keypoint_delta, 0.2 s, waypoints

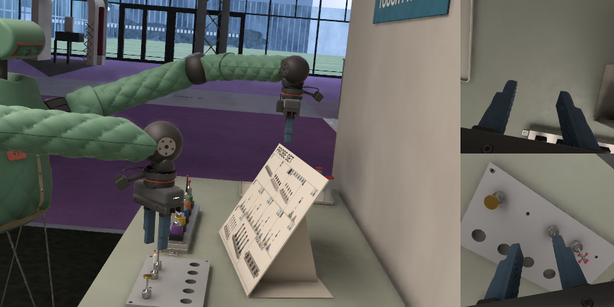R -122 424 1198, 0 100 1, -71 0 70, 34. L 202 283 1832, 0 100 0, -4 0 -100, 46. Base. Camera 1375, 1 19 98, 100 -8 0

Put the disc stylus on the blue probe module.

R496517454506499505494500490 L500500500500500500500500500
